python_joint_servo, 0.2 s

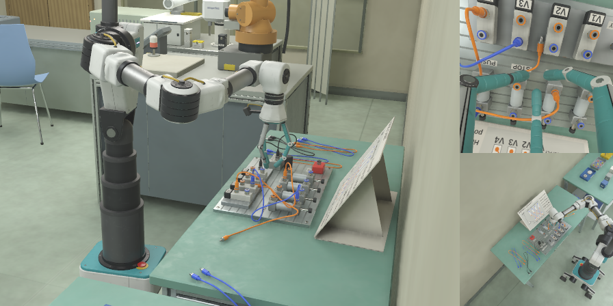R joints 80 39 -81 110 81 -95 6, 563 -128 117, -1 0 -100, 45 89 -1, 24, tips 0 -18 200, 16 9 199, -16 9 200. Torso joints 343. Base. Camera 731 -1800 787, -17 92 -36, 98 19 3
arm.servo_j([1.403, 0.688, -1.419, 1.920, 1.422, -1.650, 0.113])
arm.gripper.move(0.024)
arm.move_thumb(0.000, -0.018, 0.200)
arm.move_index(0.016, 0.009, 0.199)
arm.move_middle(-0.016, 0.009, 0.200)
torso.move(0.343)
base.move(0.000, 0.000, 0.000)

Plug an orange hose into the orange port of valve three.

arm.servo_j([1.333, 0.688, -1.447, 1.906, 1.343, -1.589, 0.189])
arm.move_thumb(0.000, -0.018, 0.199)
arm.move_middle(-0.015, 0.009, 0.199)
